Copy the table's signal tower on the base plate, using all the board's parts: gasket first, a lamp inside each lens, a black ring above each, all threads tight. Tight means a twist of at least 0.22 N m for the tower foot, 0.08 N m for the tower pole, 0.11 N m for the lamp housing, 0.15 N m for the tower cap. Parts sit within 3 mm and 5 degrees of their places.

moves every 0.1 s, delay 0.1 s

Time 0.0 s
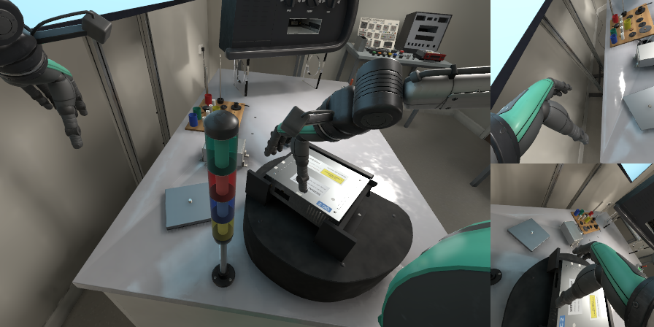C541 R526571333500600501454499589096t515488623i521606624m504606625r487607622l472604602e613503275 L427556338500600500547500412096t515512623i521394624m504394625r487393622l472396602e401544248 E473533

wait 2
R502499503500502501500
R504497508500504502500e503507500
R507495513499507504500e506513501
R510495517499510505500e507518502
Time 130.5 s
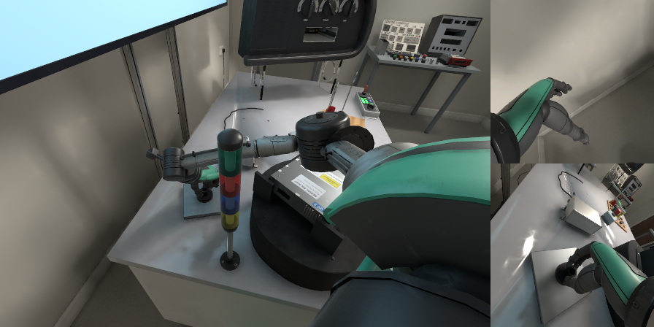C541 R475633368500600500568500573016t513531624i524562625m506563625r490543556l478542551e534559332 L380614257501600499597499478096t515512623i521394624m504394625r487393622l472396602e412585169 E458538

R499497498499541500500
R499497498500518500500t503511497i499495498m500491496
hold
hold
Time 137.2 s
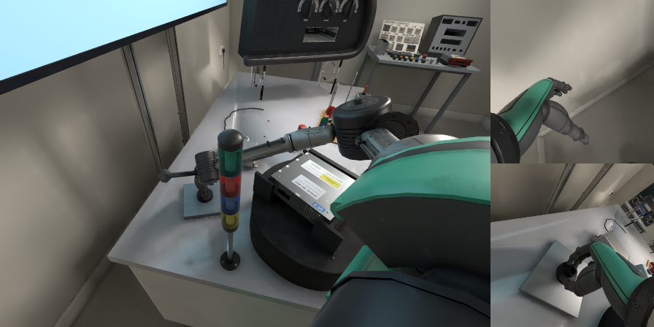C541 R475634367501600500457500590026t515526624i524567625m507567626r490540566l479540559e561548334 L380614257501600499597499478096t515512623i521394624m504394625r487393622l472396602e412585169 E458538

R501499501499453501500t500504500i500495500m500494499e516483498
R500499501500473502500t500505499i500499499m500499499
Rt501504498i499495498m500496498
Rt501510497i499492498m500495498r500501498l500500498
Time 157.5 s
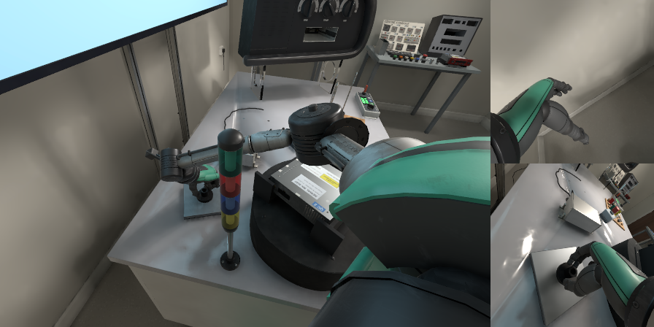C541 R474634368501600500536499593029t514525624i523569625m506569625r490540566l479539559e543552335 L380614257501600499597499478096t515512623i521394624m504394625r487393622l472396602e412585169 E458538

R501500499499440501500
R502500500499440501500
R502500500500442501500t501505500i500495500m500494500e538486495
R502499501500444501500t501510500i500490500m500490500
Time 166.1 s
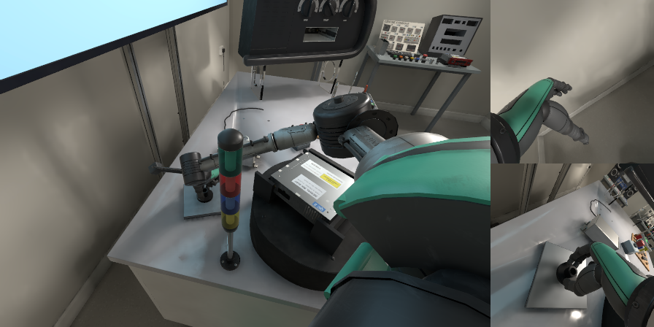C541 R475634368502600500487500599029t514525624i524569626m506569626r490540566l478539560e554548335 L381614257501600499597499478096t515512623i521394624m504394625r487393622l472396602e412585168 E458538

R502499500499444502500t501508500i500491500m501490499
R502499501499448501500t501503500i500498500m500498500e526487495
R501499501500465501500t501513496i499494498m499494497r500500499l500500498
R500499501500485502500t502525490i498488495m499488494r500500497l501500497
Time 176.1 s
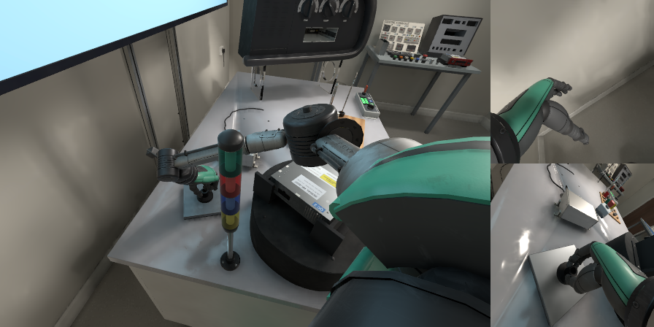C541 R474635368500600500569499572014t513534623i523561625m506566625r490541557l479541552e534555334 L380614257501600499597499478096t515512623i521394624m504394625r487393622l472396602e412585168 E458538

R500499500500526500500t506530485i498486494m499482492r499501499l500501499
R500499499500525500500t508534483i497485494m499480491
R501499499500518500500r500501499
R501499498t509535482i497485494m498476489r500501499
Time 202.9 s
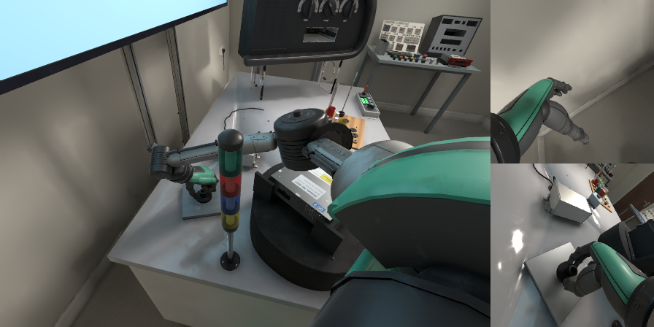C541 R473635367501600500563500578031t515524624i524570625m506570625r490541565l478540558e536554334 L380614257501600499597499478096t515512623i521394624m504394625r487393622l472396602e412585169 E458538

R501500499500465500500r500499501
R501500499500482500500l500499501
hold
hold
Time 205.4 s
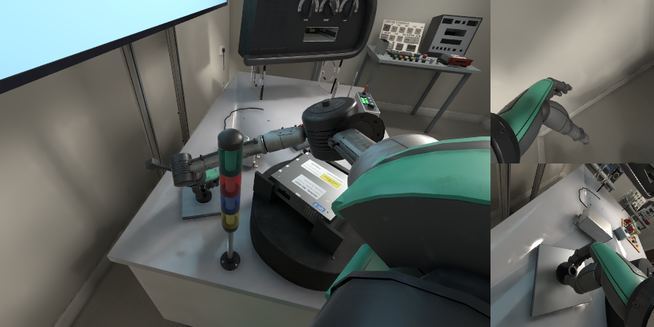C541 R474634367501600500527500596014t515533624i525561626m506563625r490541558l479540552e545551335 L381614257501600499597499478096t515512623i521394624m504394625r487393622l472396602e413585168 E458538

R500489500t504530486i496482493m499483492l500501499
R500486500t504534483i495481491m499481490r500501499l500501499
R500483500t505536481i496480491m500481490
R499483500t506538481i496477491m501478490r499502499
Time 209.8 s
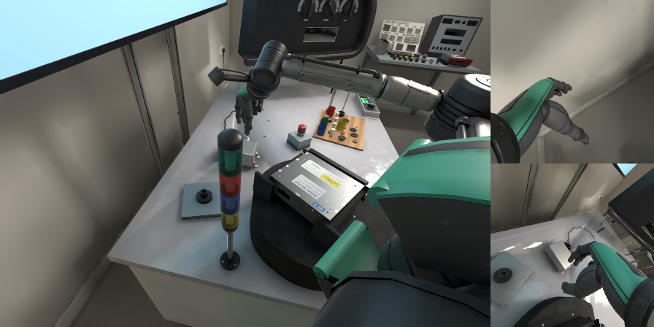C541 R505579383500600500476500597044t515517624i524577625m506577625r490541566l479539559e588534322 L381614257501600499597499478096t515512623i521394624m504394625r487393622l472396602e412585168 E458538

R500499499 L500499500
R500494499e500495500 L500493500e508502503
R500485499e500489499 L500485500e516501506
R500476500e500483499 L500476500e520496508
R501473499e500482499 L501474499e520493509
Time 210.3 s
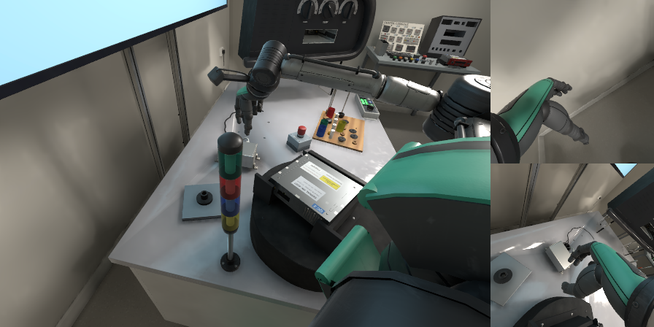C541 R504579384500600500476500597044t515517624i524577625m506577625r490541566l479539559e588534322 L380613258501600499598499478096t515512623i521394624m504394625r487393622l472396602e416588171 E458538

R500474500e499483499 L501474499e520492510
R499479500e499485499 L501479500e520492509
R499486501e499487499 L500486501e521492508
Re499496499 L500495500e519499508
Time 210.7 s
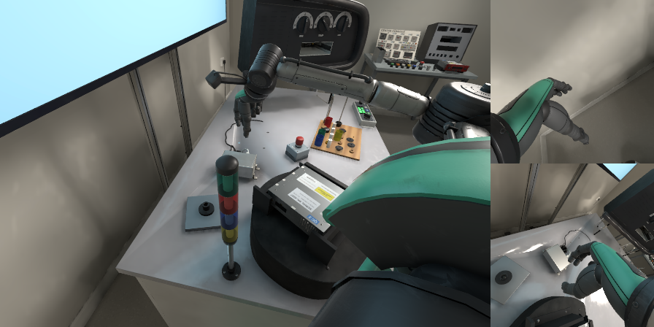C540 R502579386500600500476500597044t515517624i524577625m506577625r490541566l479539559e585538325 L378613260501600499597499478096t515512623i521394624m504394625r487393622l472396602e422595178 E458538

R500500500 Le512504505
hold
hold
hold
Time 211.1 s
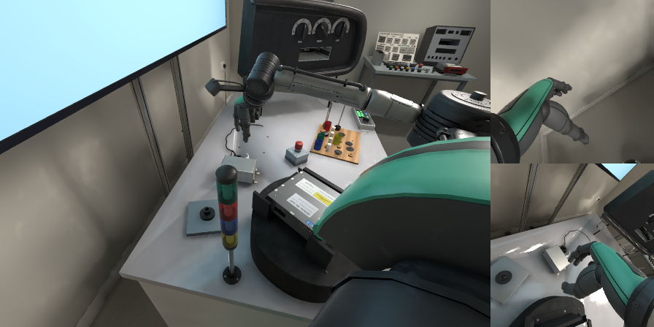C540 R502581387500600500476500597044t515517624i524577625m506577625r490541566l479539559e584540325 L377615260501600499598499478096t515512623i521394624m504394625r487393622l472396602e425598179 E458538

L500499500
B498499500
B493497501
B487494503
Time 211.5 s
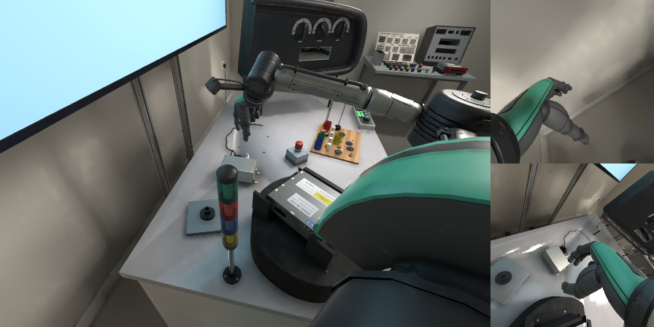C540 R502581387500600500476500597044t515517624i524577625m506577625r490541566l479539559e585540325 L377615260501600499598499478096t515512623i521394624m504394625r487393622l472396602e426598179 E458538

B483491504
B478489505
B473487505
B468485506
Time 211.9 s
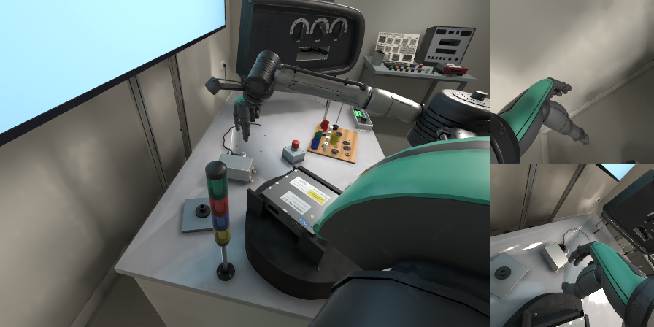C540 R502581387500600500476500597044t515517624i524577625m506577625r490541566l479539559e586540324 L377615260501600499598499478096t515512623i521394624m504394625r487393622l472396602e427598178 E458538

B465482507
B461480509
B457479509
B453477509
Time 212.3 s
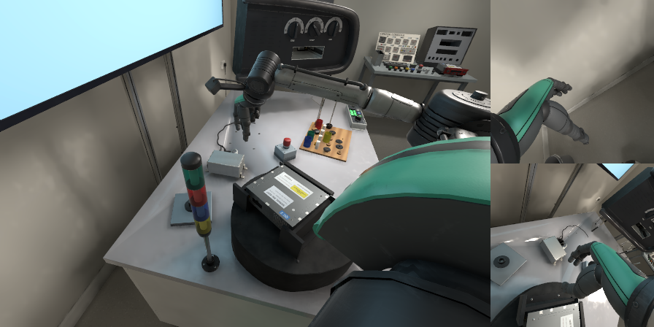C540 R502581387500600500476500597044t515517624i524577625m506577625r490541566l479539559e587540324 L377615260501600499598499478096t515512623i521394624m504394625r487393622l472396602e428598178 E458538

B450475510
B448474511
B446473511
B444472511
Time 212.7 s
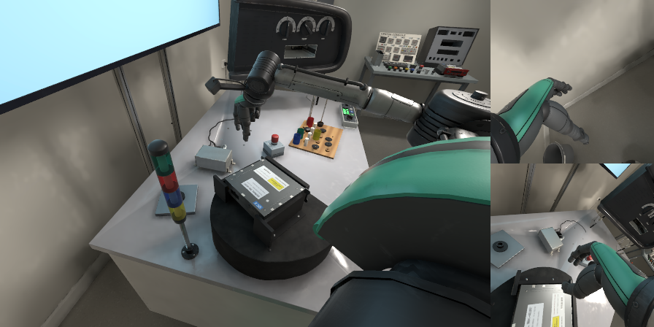C540 R502581387500600500476500597044t515517624i524577625m506577625r490541566l479539559e587540324 L377615260501600499598499478096t515512623i521394624m504394625r487393622l472396602e428598178 E458538

B442471512
B441471512
B441471513
B441471512
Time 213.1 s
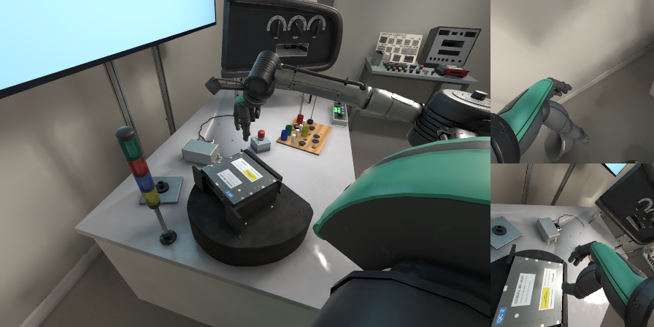C540 R502581387500600500476500597044t515517624i524577625m506577625r490541566l479539559e587540324 L377615260501600499598499478096t515512623i521394624m504394625r487393622l472396602e428598178 E458538

B442471512
B442471512
B444472512
B445473511
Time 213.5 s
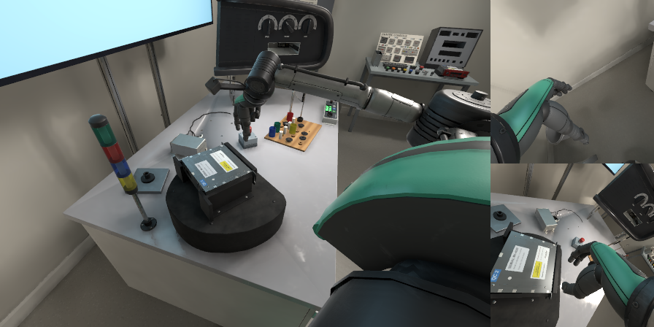C540 R502581387500600500476500597044t515517624i524577625m506577625r490541566l479539559e587540324 L377615260501600499598499478096t515512623i521394624m504394625r487393622l472396602e428598178 E458538

B448474511
B450475511
B453476510
B456478509
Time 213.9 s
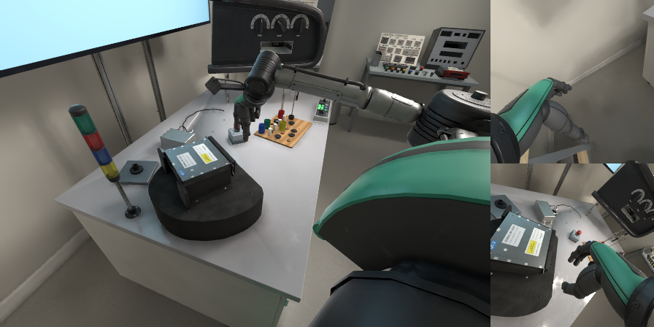C540 R502581387500600500476500597044t515517624i524577625m506577625r490541566l479539559e586540324 L377615260501600499598499478096t515512623i521394624m504394625r487393622l472396602e427598178 E458538

B460480508
B463482507
B467484506
B472487506
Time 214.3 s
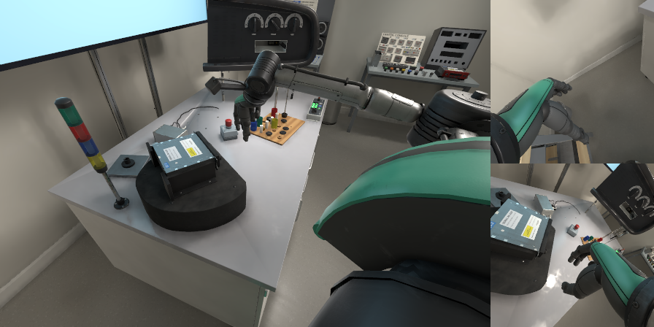C540 R502581387500600500476500597044t515517624i524577625m506577625r490541566l479539559e585540324 L377615260501600499598499478096t515512623i521394624m504394625r487393622l472396602e426598179 E458538

B477489505
B482491504
B487493503
B492496502
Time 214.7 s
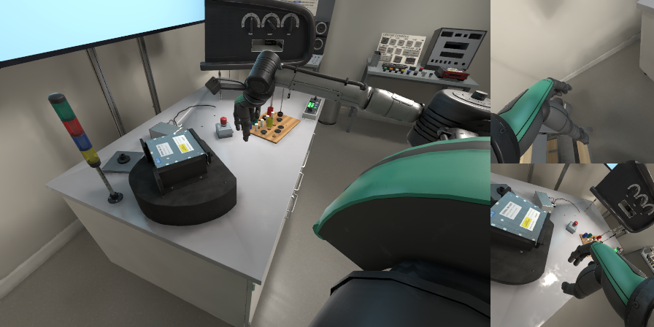C540 R502581387500600501476500597044t515517624i524577625m506577625r490541566l479539559e584540325 L377615260501600499598499478096t515512623i521394624m504394625r487393622l472396602e425598179 E458538

hold
B498497502
B496492505
B492486509
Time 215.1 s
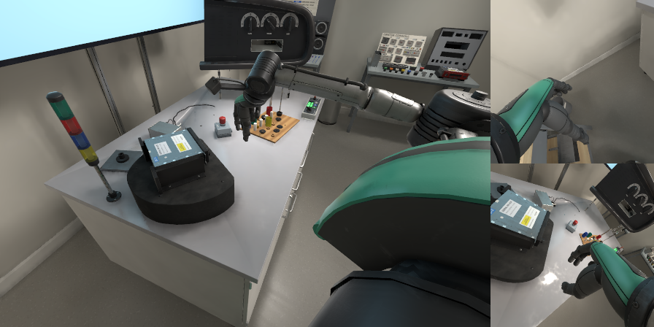C540 R502581387500600500476500597044t515517624i524577625m506577625r490541566l479539559e585540326 L378615260501600499598499478096t515512623i521394624m504394625r487393622l472396602e427598180 E458538

B489481513
B487476516
B484472520
B482468523
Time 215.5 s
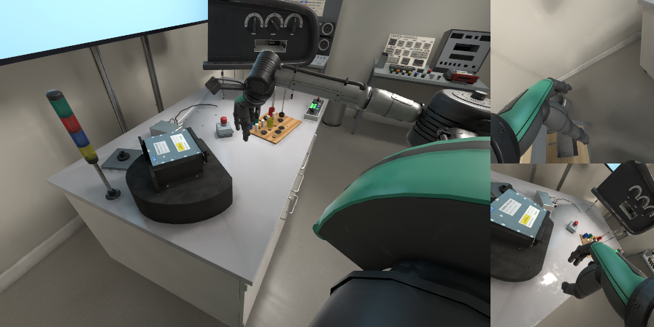C540 R502581387500600501476500597044t515517624i524577625m506577625r490541566l479539559e585540326 L377615260501600499598499478096t515512623i521394624m504394625r487393622l472396602e427598179 E458538

B480463525
B479460527
B477457529
B476456531
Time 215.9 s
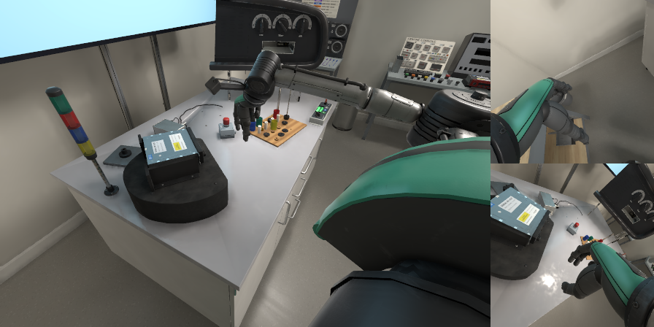C540 R502581387500600500476500597044t515517624i524577625m506577625r490541566l479539559e586540326 L377615260501600499598499478096t515512623i521394624m504394625r487393622l472396602e428598179 E458538

B475454531
B475454531
B475454531
B476456531
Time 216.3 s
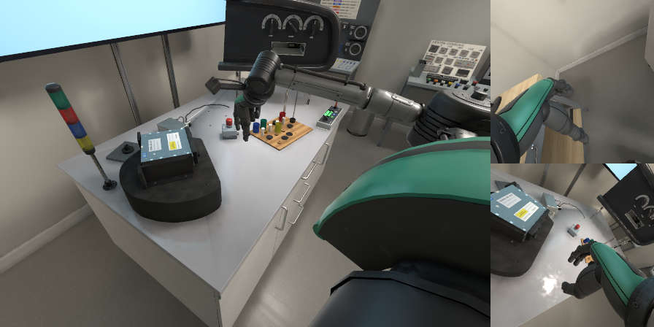C540 R502581387500600500476500597044t515517624i524577625m506577625r490541566l479539559e586540327 L377615260501600499598499478096t515512623i521394624m504394625r487393622l472396602e428598179 E458538

B477457530
R499500500 B478460527
B480463525
B482467523
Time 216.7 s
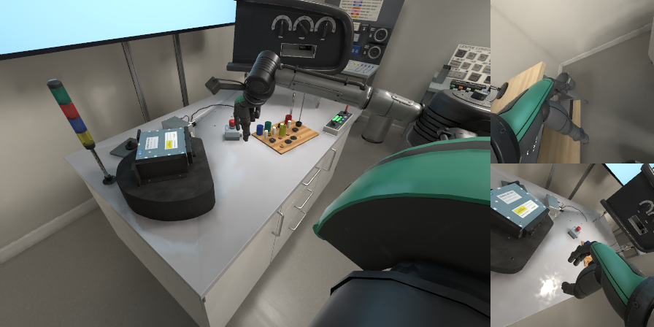C540 R502581387500600500476500597044t515517624i524577625m506577625r490541566l479539559e585540326 L377615260501600499598499478096t515512623i521394624m504394625r487393622l472396602e427598179 E458538

B484470521
B486475517
B489480513
B492486509
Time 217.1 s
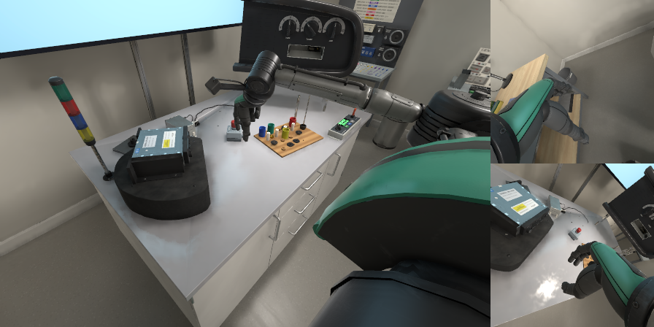C540 R501581387500600500476500597044t515517624i524577625m506577625r490541566l479539559e584540325 L377615260501600499598499478096t515512623i521394624m504394625r487393622l472396602e426598179 E458538

B495492506
B498496503
B500496501
B501492501
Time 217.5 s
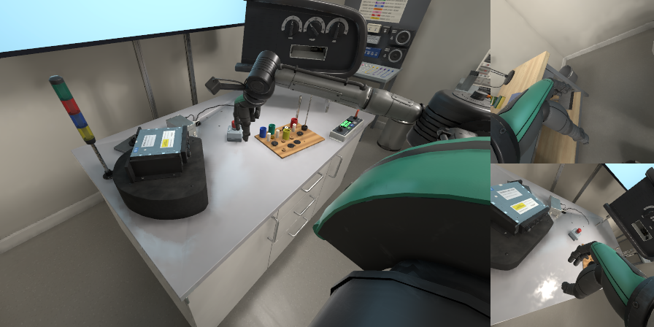C540 R502581387500600500476500597044t515517624i524577625m506577625r490541566l479539559e584540325 L377615260501600499598499478096t515512623i521394624m504394625r487393622l472396602e425598180 E458538

B501486502
B502480503
B502475504
B503469504
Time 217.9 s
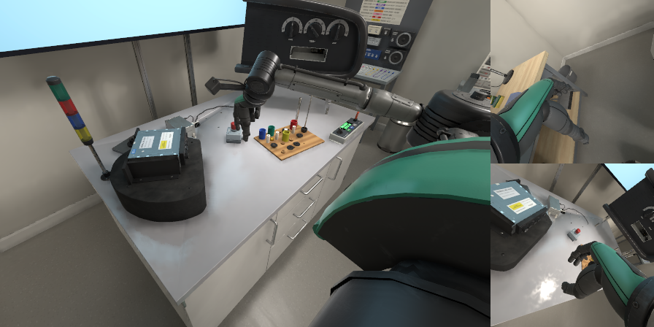C539 R502581387500600501476500597044t515517624i524577625m506577625r490541566l479539559e585540327 L377615260501600499598499478096t515512623i521394624m504394625r487393622l472396602e426598181 E458538

B503464505
B504460506
B504456507
B504451507
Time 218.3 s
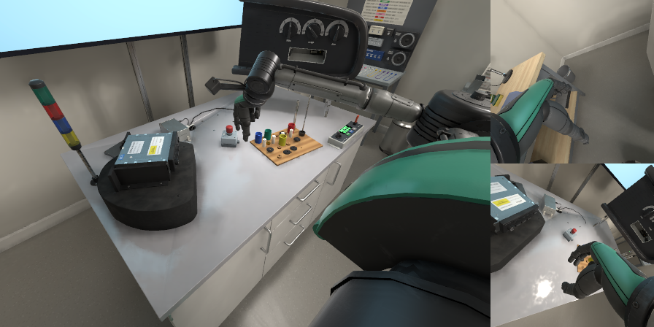C540 R502581387500600501476500597044t515517624i524577625m506577625r490541566l479539559e586540327 L377615260501600499598499478096t515512623i521394624m504394625r487393622l472396602e427598181 E458538

B504447508
B505444509
B506441509
B506438509
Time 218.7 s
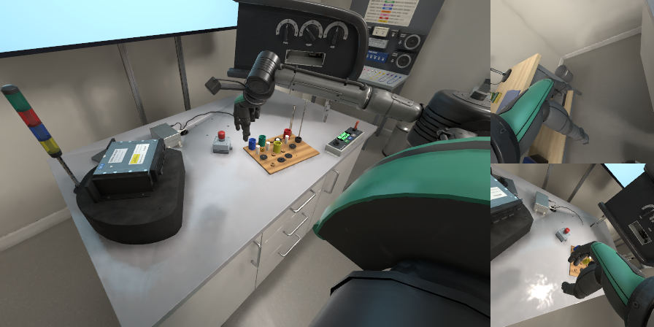C540 R502581387500600501476500597044t515517624i524577625m506577625r490541566l479539559e586540328 L377615260501600499598499478096t515512623i521394624m504394625r487393622l472396602e427598182 E458538

B505437509
B505435510
B506435510
B506434510
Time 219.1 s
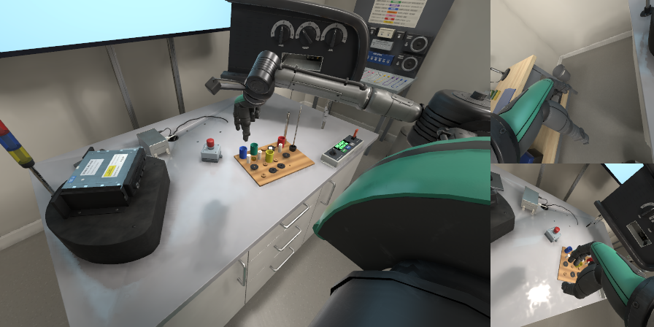C540 R502581387500600500476500597044t515517624i524577625m506577625r490541566l479539559e586540328 L377615260501600499598499478096t515512623i521394624m504394625r487393622l472396602e428598182 E458538

B506435510
B506434510
B506436510
B505438509
